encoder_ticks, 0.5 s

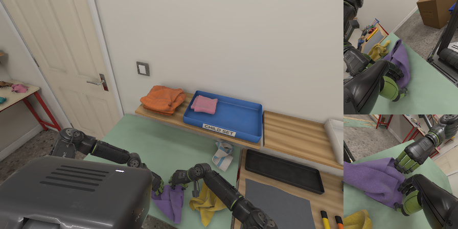R joints 55 27 -80 83 90 -55 -56, 424 -19 20, 1 0 -100, -17 98 0, 32, tips 15 23 125, 21 71 126, 4 71 125, -12 71 122, -27 73 109. L joints 78 43 -119 103 106 -28 -57, 354 102 18, 0 0 -100, 13 99 0, 29, tips 15 -25 124, 21 -69 125, 4 -69 125, -13 -70 122, -27 -71 109. Torso joints 446. Base. Camera 28 -136 923, 69 28 -67, 37 -93 0
2669,2360,1137,2997,3072,1425,1406,32,15,23,125,21,71,126,4,71,125,-12,71,122,-27,73,109,2931,2533,690,3224,3260,1733,1397,29,15,-25,124,21,-69,125,4,-69,125,-13,-70,122,-27,-71,109,446,0,0,2048

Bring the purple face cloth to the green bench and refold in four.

2660,2354,1138,2980,3076,1427,1397,32,15,23,125,20,70,126,4,71,125,-13,71,121,-27,73,109,2924,2528,687,3217,3250,1739,1401,30,15,-25,124,21,-70,126,5,-70,125,-13,-70,122,-27,-71,109,446,0,0,2048
